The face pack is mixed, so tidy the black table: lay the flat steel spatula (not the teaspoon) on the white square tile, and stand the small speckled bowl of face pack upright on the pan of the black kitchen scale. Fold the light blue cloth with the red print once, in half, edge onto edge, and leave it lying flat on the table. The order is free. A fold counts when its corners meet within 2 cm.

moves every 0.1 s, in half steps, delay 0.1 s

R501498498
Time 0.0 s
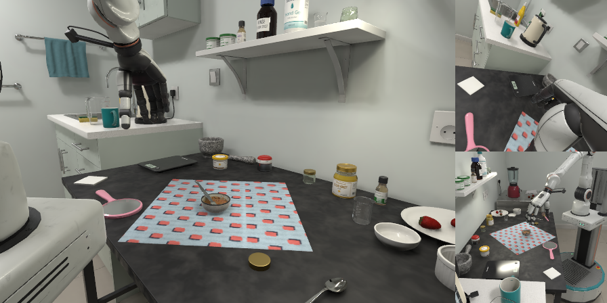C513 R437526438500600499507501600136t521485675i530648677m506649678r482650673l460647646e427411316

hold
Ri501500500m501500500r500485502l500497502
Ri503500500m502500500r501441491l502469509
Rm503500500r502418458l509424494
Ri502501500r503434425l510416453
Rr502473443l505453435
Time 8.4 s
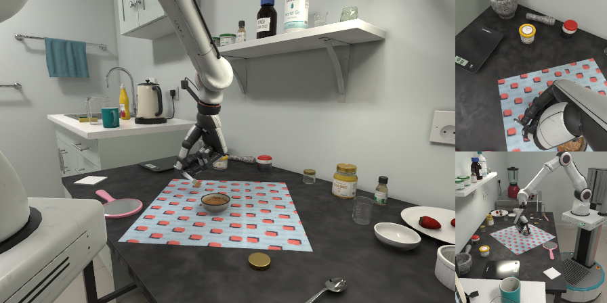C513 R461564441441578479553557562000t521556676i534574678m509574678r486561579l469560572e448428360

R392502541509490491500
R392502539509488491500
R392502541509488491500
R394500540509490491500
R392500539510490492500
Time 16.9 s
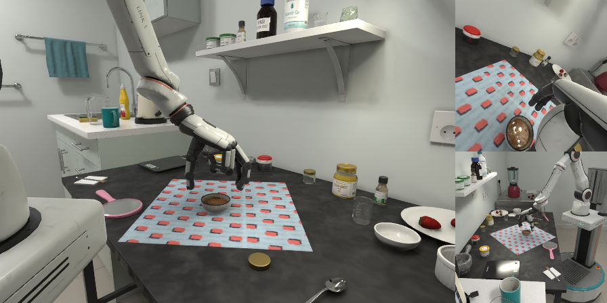C513 R493567418500600500600500507113t521499677i533633678m509633678r486557594l470556584e439421351

hold
R501514498
R501530498
R501542498
R501544498
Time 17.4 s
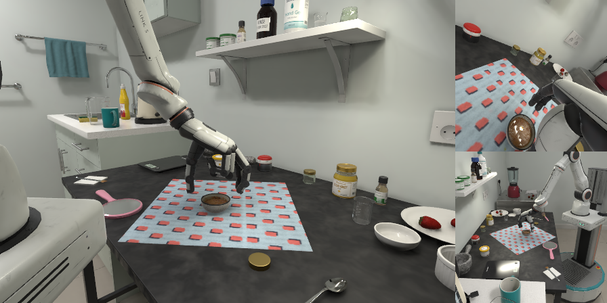C513 R493572418500600499600500507113t521499677i533633678m509633678r486557594l470556584e441423355

R501540498
R501528498
R501514498
hold
hold
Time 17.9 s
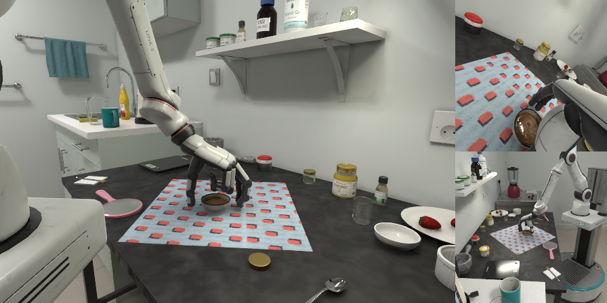C513 R493580418500600499600500507113t521499677i533633678m509633678r486557594l470556584e443427360

Rt500502500i500498500m500498500
Rt500507500i500493500m500492500
Rt500511500i500489500m500489500
Rt500511500i500489500m500488500
Rt500510500i500489500m500488500
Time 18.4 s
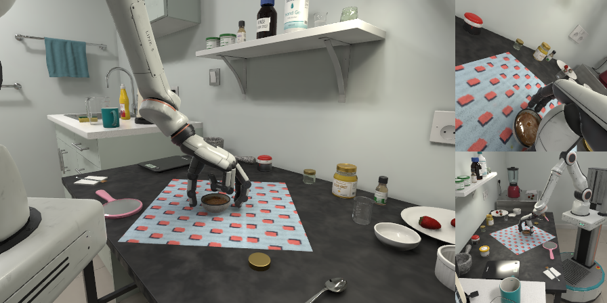C513 R493580418500600500600500507094t521508677i533623678m509624678r486557594l470556584e443427360

Rt500509500i500489500m500488500
Rt500509500i500489500m500489500
Rt500509500i500495500m500494500
Rt500501500i500500499m500498499
Rt500507499i500498499m500496498r500501497l500500498
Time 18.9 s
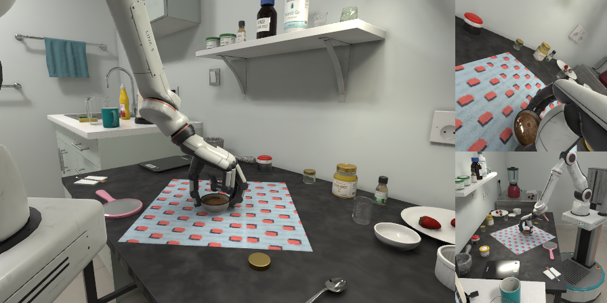C513 R493580418500600500600500507073t521516677i534611678m509611679r486557594l470556584e443427360

Rt501513499i500494500m500493498r500500496l501500496
Rt501515499i499493500r500500496
R498496499t501516498i499492499m500491498r500500496l501501496
R498488499i499492499m500490498r500500496l501501496
R499474497r500501496
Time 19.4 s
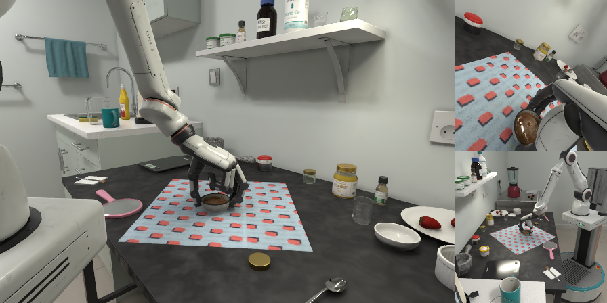C513 R493580418500600500600500507072t522518677i533610678m509611678r486557588l470556579e442426359

R501460498r500501496l500501497
R501450498
R499452497r500501496l500501497
R499462497
R500478500r499501497l500501498
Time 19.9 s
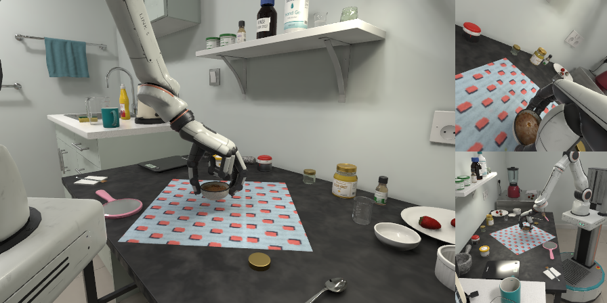C513 R493569418500600500600500507072t522517676i533610678m509610678r486558582l470558574e439421351

hold
Rr499502499l500501499
hold
hold
Rt500516498r500502499
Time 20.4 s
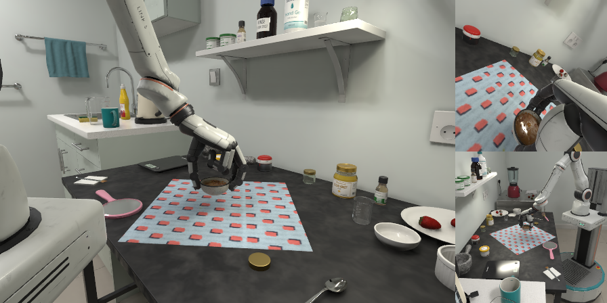C513 R493567418500600500600500507072t522517676i533610678m509610678r486560580l469559573e439421351

hold
hold
hold
hold
R491498516500494500500
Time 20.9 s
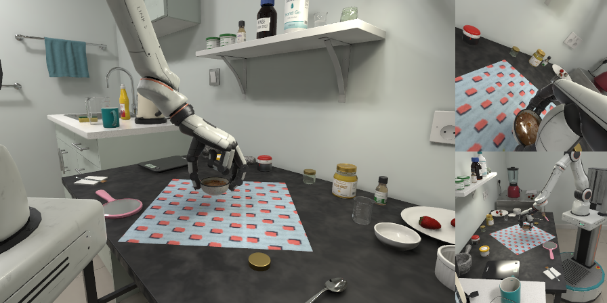C513 R493567418500600500600500507072t522517676i533610678m509610678r486561580l469559572e439421351

R479496537500488500500
R468494562500484500500
R459494582502478501500
R451494594502474501500
R450494596502474501500
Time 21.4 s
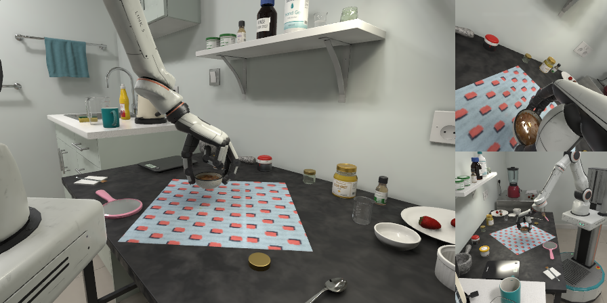C513 R486567433500600500598500522072t521517676i533610678m509610678r486561580l469559572e437424357

R449494598500474500500
R451494594502474501500
R450492596502472501500
R451490594502474501500
R451490594504474500500
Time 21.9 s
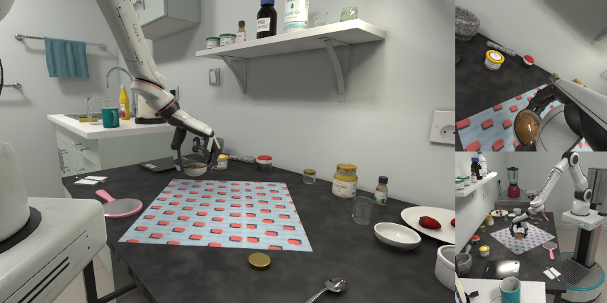C513 R473566460500600498589500545072t521517676i534610678m509610678r486561580l469559572e434431368

R449492598504472500500
R452494597502474501500
R453492595504474502500
R453490595504474502500
R452490597504474502500
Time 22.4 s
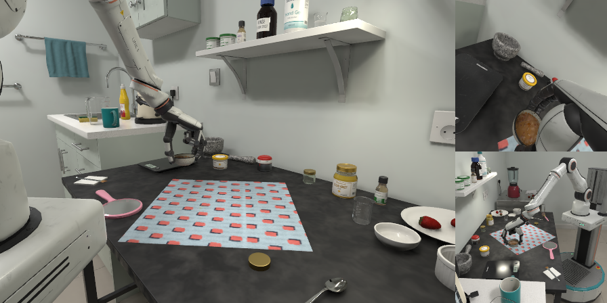C513 R460565487500600499575501566072t521517676i534610678m509610678r486561580l469559572e431441379

R452492597504474502500
R453492595504474500500
R452490597504472500500
R453492595504474502500
R459496587504478502500
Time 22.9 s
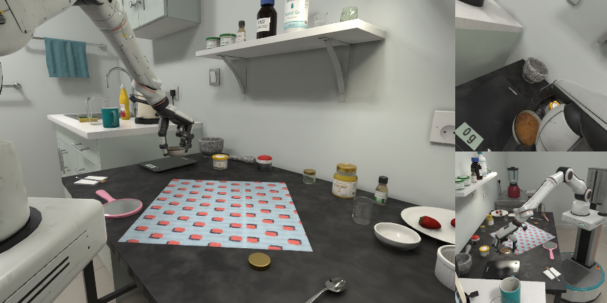C513 R446564514500600498556501583072t521517676i534610678m509610678r486561580l469559572e428459391

R466502575504480500500
R475520557504484500500
R482540540504488502500
R493546521
R501538507
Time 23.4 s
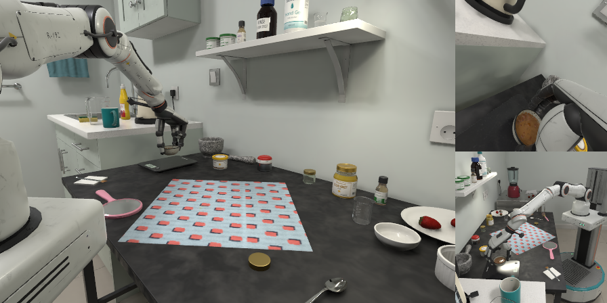C513 R438570530500600498543502590072t521517676i534610678m509610678r486561580l469559572e427480399

R502526501
R503518499
hold
R502500496
R502498496502500501500
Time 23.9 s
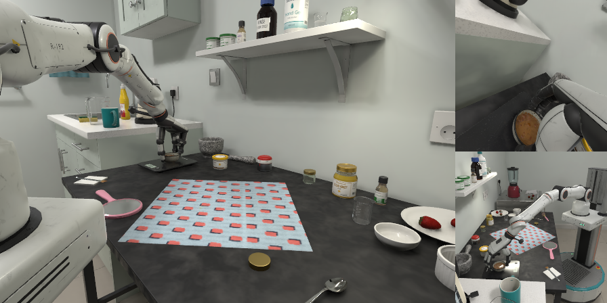C513 R438576531500600500543500590072t521517676i534610678m509610678r486561580l469559572e427482399

hold
hold
hold
hold
hold
